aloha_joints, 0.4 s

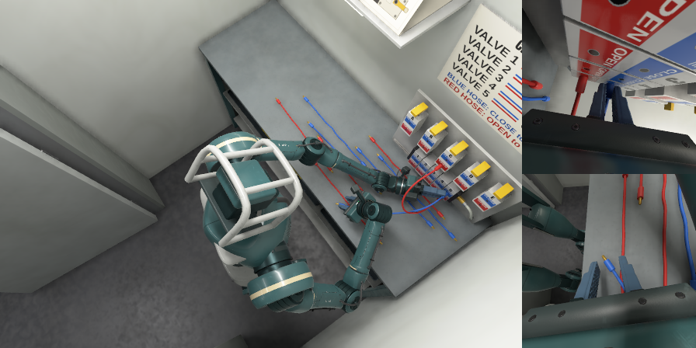R joints 33 17 -42 100 69 -97 -62, 375 2 52, -26 51 -82, 89 46 1, 32. L joints 57 -3 -84 36 72 31 90, 686 -109 115, 77 -62 16, -4 20 98, 11. Torso joints 444. Base. Camera 104 -274 1393, 1 36 -93, 93 -34 -12
[0.998, -0.055, -1.474, 0.629, 1.254, 0.544, 1.571, 0.10, 0.576, 0.290, -0.729, 1.738, 1.203, -1.695, -1.082, 0.29, 0.444, 0.000, 0.000, 0.000]

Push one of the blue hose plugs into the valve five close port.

[0.996, -0.051, -1.472, 0.639, 1.255, 0.542, 1.565, 0.00, 0.577, 0.291, -0.739, 1.726, 1.201, -1.697, -1.101, 0.29, 0.444, 0.000, 0.000, 0.000]
